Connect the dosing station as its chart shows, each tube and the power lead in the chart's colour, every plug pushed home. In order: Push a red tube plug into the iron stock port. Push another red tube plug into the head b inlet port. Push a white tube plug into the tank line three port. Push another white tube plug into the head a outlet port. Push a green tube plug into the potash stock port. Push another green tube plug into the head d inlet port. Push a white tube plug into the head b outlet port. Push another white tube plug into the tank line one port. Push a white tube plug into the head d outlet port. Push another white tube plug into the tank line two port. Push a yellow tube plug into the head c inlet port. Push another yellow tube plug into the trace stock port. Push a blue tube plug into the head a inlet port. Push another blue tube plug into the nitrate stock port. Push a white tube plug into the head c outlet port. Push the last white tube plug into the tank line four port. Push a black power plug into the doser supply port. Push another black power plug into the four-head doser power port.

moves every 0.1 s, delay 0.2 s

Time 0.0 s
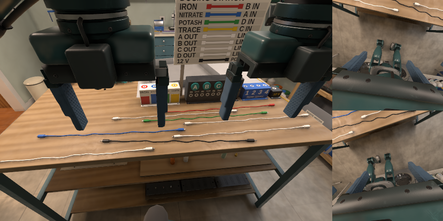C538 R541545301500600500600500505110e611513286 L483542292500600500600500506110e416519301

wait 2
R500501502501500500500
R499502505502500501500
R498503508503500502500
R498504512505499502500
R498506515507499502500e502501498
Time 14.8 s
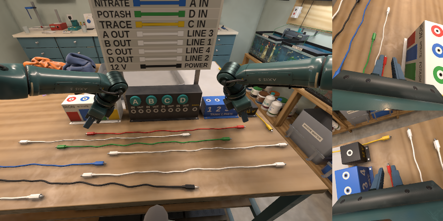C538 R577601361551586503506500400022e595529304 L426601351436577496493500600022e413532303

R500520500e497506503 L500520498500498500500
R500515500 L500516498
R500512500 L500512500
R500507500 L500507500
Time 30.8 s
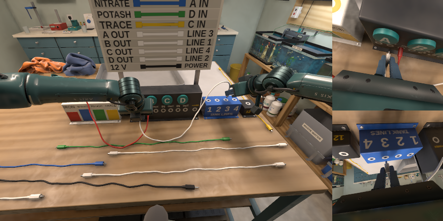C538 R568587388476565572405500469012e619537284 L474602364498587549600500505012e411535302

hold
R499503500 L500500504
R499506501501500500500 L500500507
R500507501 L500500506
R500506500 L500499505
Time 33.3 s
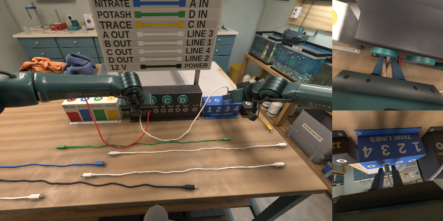C539 R568591387476562575405500469022e620540283 L473600369498588548600500505022e413535303

R507474467 L501464478
R505470463 L502460476
R502469460499499499500 L500459475500498500500
R498475461496495496500 L492466476501494501500
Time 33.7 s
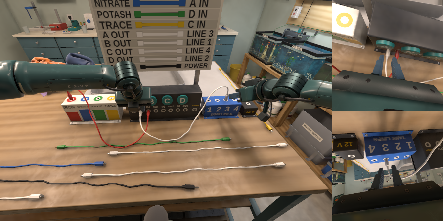C538 R571581375476562575405501469022e628538271 L474588362498588548600500505022e409527300

R496483465493492492500 L484474479501489501500
R494493477492491489500e500491497 L479487485500486501500e492487491
R493502487491489487500 L476498490501485502500
R494507492491489487500 L474504493501484502500
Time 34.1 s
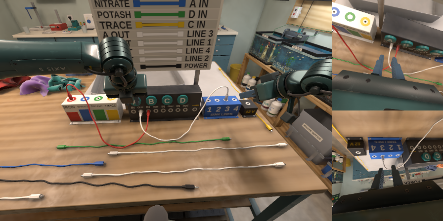C538 R570572359476570568409508460022e630537263 L468574351490587548598501520022e405520295

R494508493491489487500 L474505494501484502500
R494507493491489487500 L475505494501484502500
R495507493491489487500 L476506495501484502500
R495507493491490488500 L476506495501484502500
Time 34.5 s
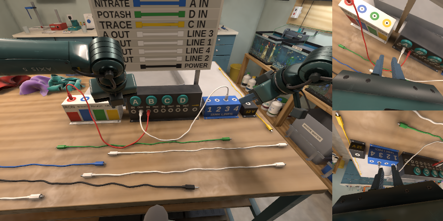C538 R567575355481583553420519443022e627533270 L456575348476585546590503543022e402519293

R495507494491490488500 L475506494501484502500
R495507495492489487500 L475506494502484502500
R495507495492489487500 L475506494502484502500
R495507494491490487500 L476506494501485502500
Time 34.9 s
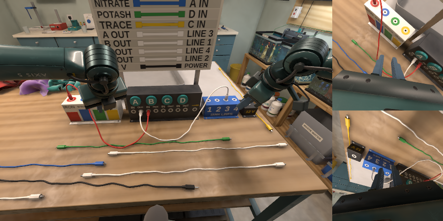C538 R565577353489591541433524430022e623529277 L447578346464584541579504561022e399520292

R495507494491490488500 L476506494501485502500
R495507495491489488500 L476506495501484502500
R496507496492489487500e483489517 L476506495501484501500
R496507496492490487500 L476506494501484501500
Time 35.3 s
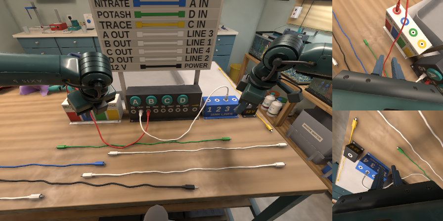C538 R563581350502596527450525417022e616526285 L436581343453582533562504579022e397522291

R496506495491490488500 L476507494501485502500
R496508495491489488500 L476508494502485502500e496502497
R496508496492489487500 L476508494502484502500
R496509496492490487500 L476508494501484502500
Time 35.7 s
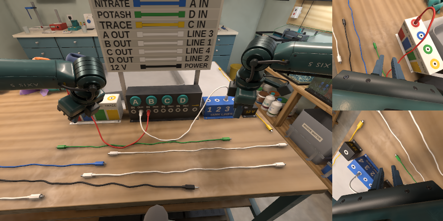C538 R561584348517597516470521407022e608522292 L425584341444580522541504591022e394524289

R496511496491490487500 L477512494501485502500
R496515496491489487500 L477515494502485502500
R496518496492489488500 L478518494502485502500
R497520497493491490500 L481521494501486501500
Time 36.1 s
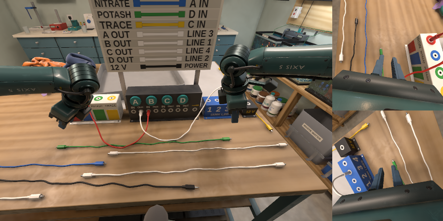C538 R559588346535594508489512401022e599522300 L415588338438578509517502598022e391527288

R497521497494493491500 L485523495501489501500
R497517498496495494500 L489519496501492501500
R498511499498496496500 L492512497500495501500
R500506499499498498500 L496506499500498500500
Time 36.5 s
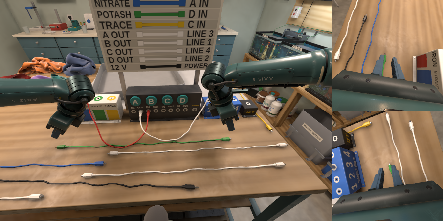C538 R557597345548588503503502400022e591525305 L407598336436577498498500600022e390532288

R500502499 L499502500
hold
hold
hold
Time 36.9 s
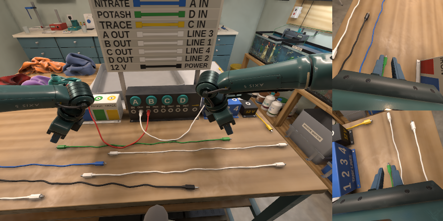C538 R557600344550587503506501400022e590526306 L405600335436577496495500600022e390533288

R500511500 L500510500500501500500
R499522500499499500500 L499520499500502500500
R499524500 L499523499
R500520500 L500520499
R500516500 L500516500
